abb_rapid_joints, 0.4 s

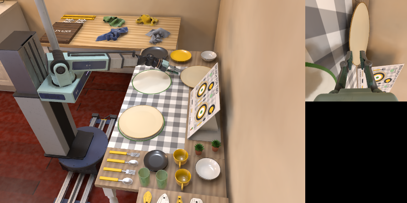R joints -32 75 77 90 -69 -32 -9, 771 317 50, 91 -1 -41, 41 -1 91, 20. Torso joints 599. Camera 855 -1214 1181, -13 72 -68, 99 14 -4
MoveAbsJ [-31.9,74.6,76.6,89.8,-69.3,-31.7,-9.4], vmax, fine, tool0;
g_MoveTo 19.9;
Set_torso [599.3];

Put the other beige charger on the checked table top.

MoveAbsJ [-30.5,73.0,92.2,105.2,-71.3,-29.9,-7.4], vmax, fine, tool0;
